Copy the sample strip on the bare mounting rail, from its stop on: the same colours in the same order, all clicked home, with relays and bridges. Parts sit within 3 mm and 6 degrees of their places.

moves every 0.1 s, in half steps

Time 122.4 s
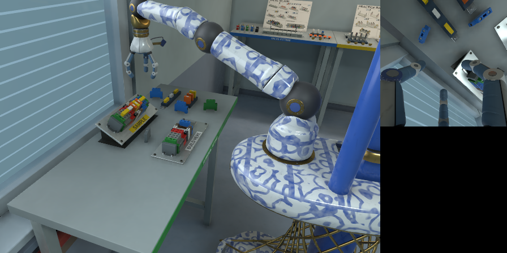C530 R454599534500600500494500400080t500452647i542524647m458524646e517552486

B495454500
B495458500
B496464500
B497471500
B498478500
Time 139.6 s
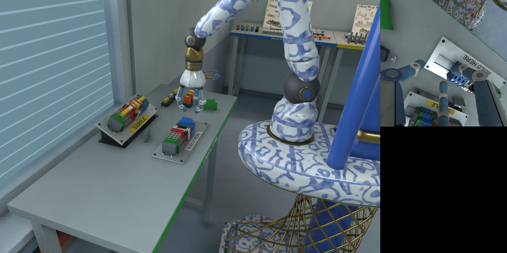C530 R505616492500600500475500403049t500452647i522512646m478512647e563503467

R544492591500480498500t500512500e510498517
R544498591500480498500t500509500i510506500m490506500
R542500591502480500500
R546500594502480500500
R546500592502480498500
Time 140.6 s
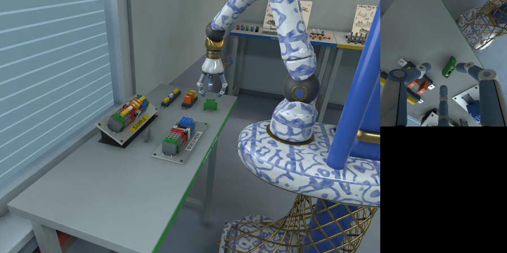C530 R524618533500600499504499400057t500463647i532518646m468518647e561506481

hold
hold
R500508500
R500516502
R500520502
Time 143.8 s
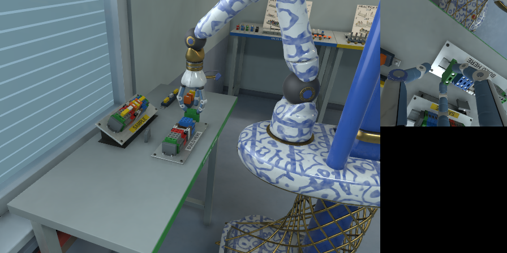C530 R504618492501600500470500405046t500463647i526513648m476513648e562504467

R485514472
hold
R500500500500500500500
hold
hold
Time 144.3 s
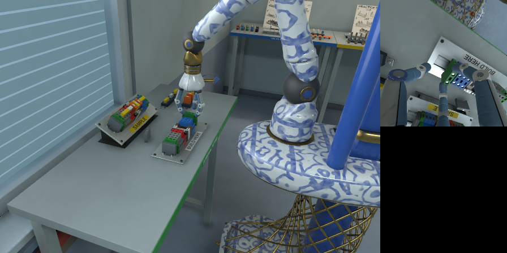C530 R503619490501600500468500405046t500463647i526513648m476513648e560505466

R498502496498500502500
R495504491498500504500
R495506491
R497508494
R498510496
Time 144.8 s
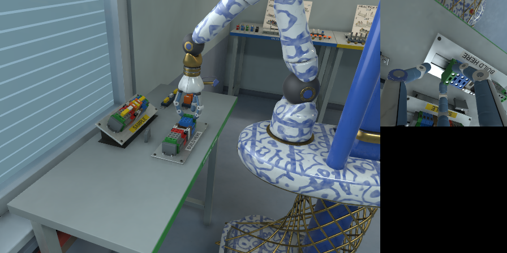C530 R502621488499600499468499405046t500463647i526513648m476513648e559505466

R500510498
R502510500
R500510500
hold
R500504500
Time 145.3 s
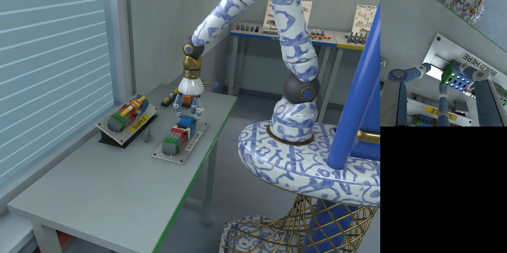C530 R502623488499600499468498405046t500463647i526512648m476513648e558506466

R500498500
R500492500
R500492500
hold
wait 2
R500500500i497499499m503500499
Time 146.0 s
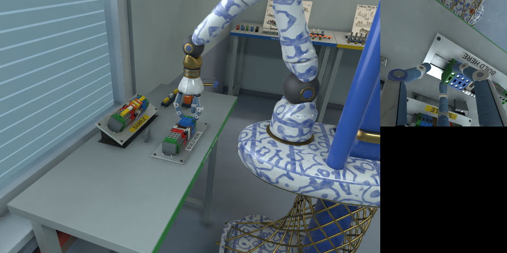C530 R502622488499600499468499405046t500463647i526513648m475513649e558505466

Ri499500500m499500500
Rt500499500i501501500
R500494500498502500500t500498500i501501500m499501500
R494474495498510500500t500497500i502501500m498502500
R483456488500520500500t500496500i502502500m497502500
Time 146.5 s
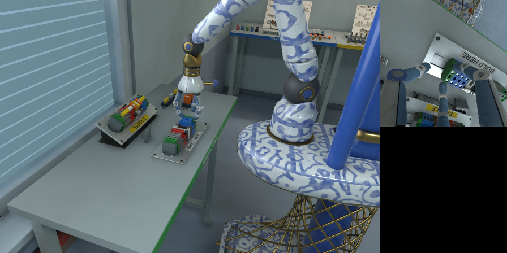C530 R502620487499600498465498406050t500461647i528513648m474514649e560505466

R464462476502540500500t500492500i509507499m491506499
R448478464500562500500t500494500m490507499
R440490457500572500500t500498500i506505499m493505499
R440496457500572500500t500502500i502502499m497502499
R440500457500572500500t500504500
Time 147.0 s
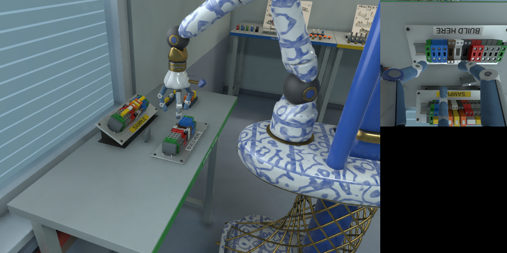C530 R488614477499600500421499439069t500455647i536520647m464520648e555507460

R440502457500572500500t500504500m500500499e456524459
R440504457500572500500
R444506460500570502500
R453516467500558502500
R465522474500544502500
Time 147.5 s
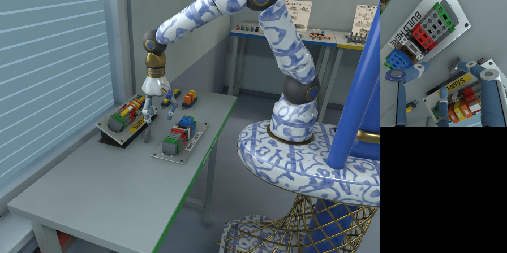C530 R473616466500600500400500500066t500459647i536520647m464520647e543515450

R479516488500524502500
hold
hold
hold
R504510496
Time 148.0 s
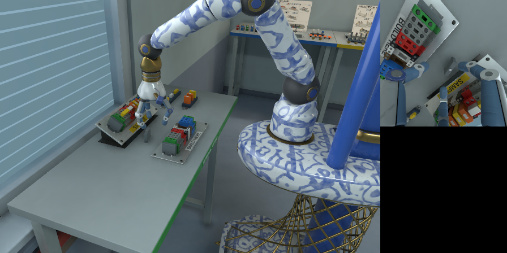C530 R471618464500600500401500511066t500459647i536520647m464520647e540517448

R507522495
R507530495
R507532495
R504530496
R502524500
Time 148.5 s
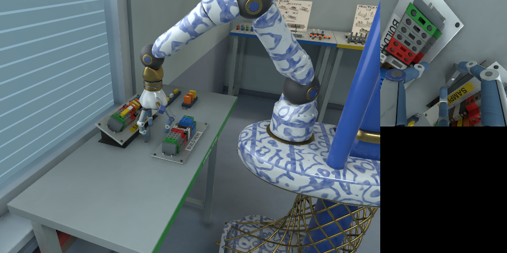C530 R472626462500600500401500510066t500459647i536520647m464520647e538519447

R500514500
R500504500
hold
hold
Ri494497500m506497500
Ri495497501m505498501
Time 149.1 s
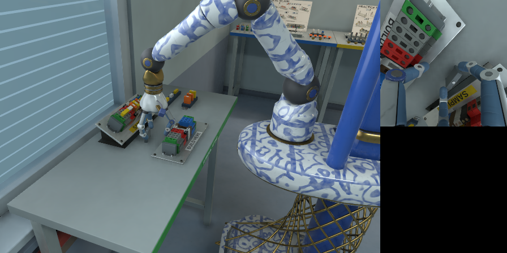C530 R472628462500600500401500510065t500459647i535520647m465520647e538520447

Ri495497501m505498501
Ri495497500m505497500
Ri494497500m506496500
Ri493497499m507496499
Rm506498499
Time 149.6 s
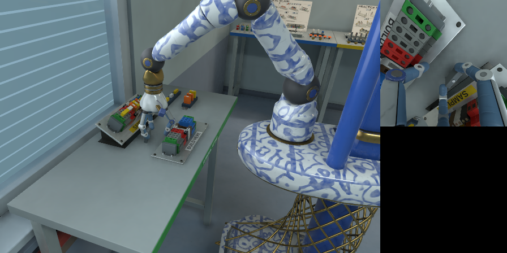C530 R472628462500600500401500510055t500459647i528516648m471515648e538520447

hold
hold
Ri500500499m500500499
Ri505503500m495503500
hold
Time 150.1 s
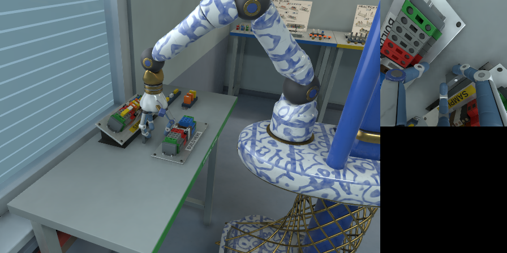C530 R472628462500600500401500510050t500459647i525515646m474515646e538520447

Ri506503500m494503500
Ri506503500m494503500
Ri506503500m494503500
Ri505503500
Rm497502500
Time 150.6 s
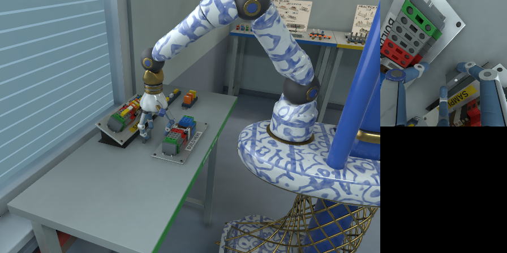C530 R472628462500600500401500510064t500459647i534520646m466520647e538520447

Ri502501500
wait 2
R500502500
hold
R500502502
hold
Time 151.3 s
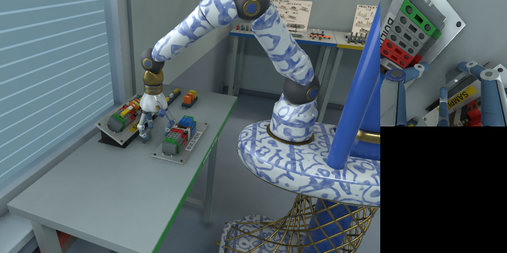C530 R472628463500600500401500510066t500459647i535520646m464521646e537520447

R500500500
hold
Ri495497500m505497500
Ri496497501m505497501
Ri496497501
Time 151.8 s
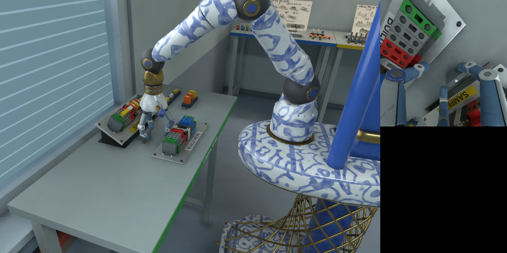C530 R472628463500600500401500510061t500459647i533519647m467519647e537520447

Ri495497500m505497500
Ri494497500m506497500
Ri494497500m506497500
Ri494497500m506497500
hold
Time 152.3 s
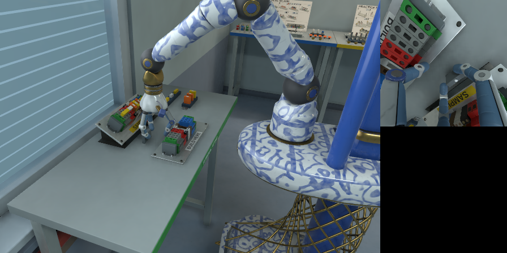C530 R472628463500600500401500510050t500459647i525514647m475515647e537520447

hold
hold
hold
Rt500509500i504503499m496502499
hold
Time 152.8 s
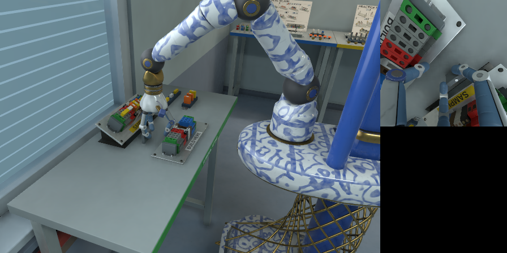C530 R472628463500600500401500510046t500461647i523514647m476514647e537520447

Rt500509500i505503500m495503500
Rt500506500i506503501m494503501
Ri506503501m494503501
Ri506503500m494503500
Ri505503500m495503500
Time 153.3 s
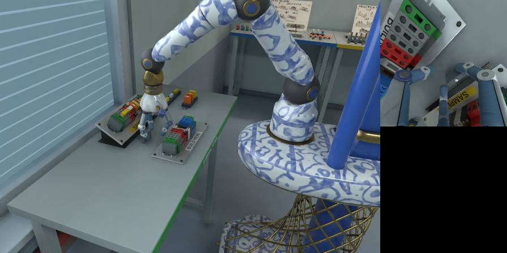C530 R472628463500600500401500510052t500472647i532518647m468518647e537520447

Ri505503500m495503500
Ri504502500
hold
hold
hold
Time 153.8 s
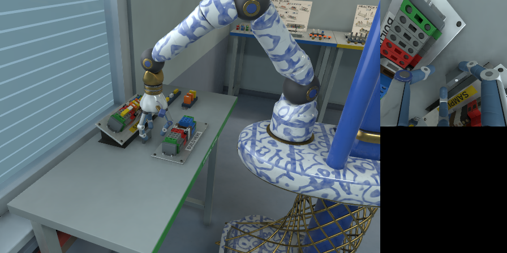C530 R472628463500600500401500510059t500472647i537521647m464521647e537520447

R498498496500510500500
R497498492500520500500
R497498490500524500500
R497498490500526500500
R497498490500526500500
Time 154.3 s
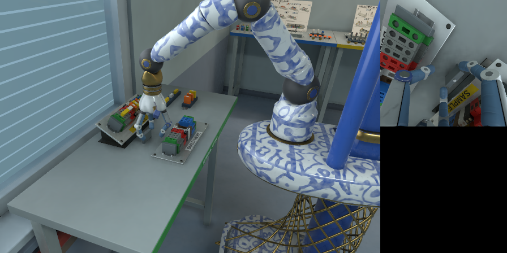C530 R472628461500600500404500528059t500472647i537521647m463521647e537520445

R497500492500522500500
R499500494500514500500
hold
hold
Ri494497500m507496500
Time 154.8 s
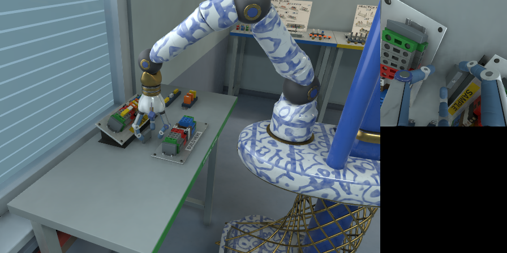C530 R471628459500600500408500538059t500472647i537521647m464521647e537521443

Rm506497500
Rm506497500
Ri495497500m506497500
Ri495497500m506497500
Ri495497500m506497500
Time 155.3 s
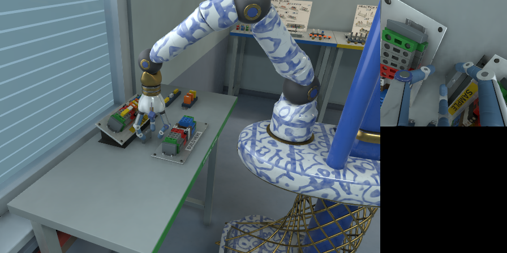C530 R471628459500600500408500538049t500472647i531517647m470516648e537521443

Ri494498500m506497499
Ri493499500
Ri493499499m506499499
hold
hold
R500474500
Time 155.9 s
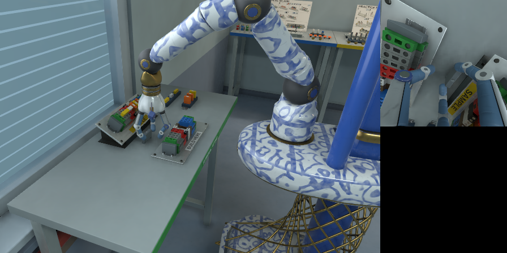C530 R471628459500600500408500538048t500472647i530516648m470515648e537521443

R498444500
R500414500e532476501
R504402502500496500500
R518416516500476500500
R535442534500452498500
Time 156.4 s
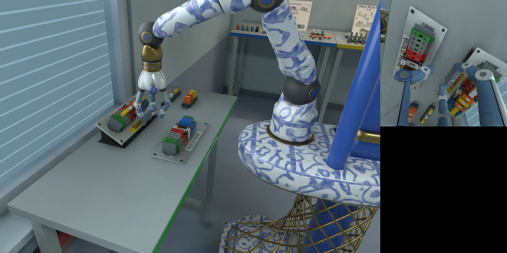C530 R473607461499600500405499531048t500472647i530516648m470515648e547513446

R543470545500438498500
R549488550500432498500
R551496550500432498500
R549498550500432498500
R549500550500430498500
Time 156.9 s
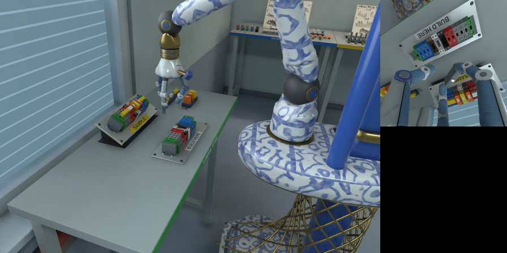C530 R486602475499600500405499468048t500472647i530516648m470515648e558506457

R551500552500430498500
R551500552500432498500
R549500550500432498500
R549504550500430498500
R547516547500434498500
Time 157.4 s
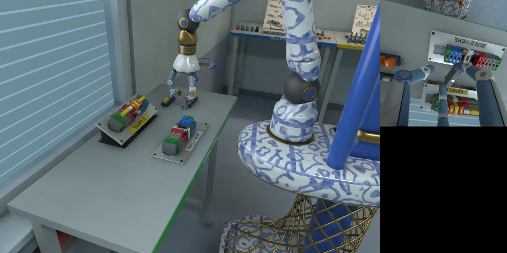C530 R499603489500600499446499416048t500472647i530516648m470515648e567502465

R535548534500452498500
R520578520502474498500e460512498
R509580509502490500500e451516493
R504566502e458516497
R502536500500500500500
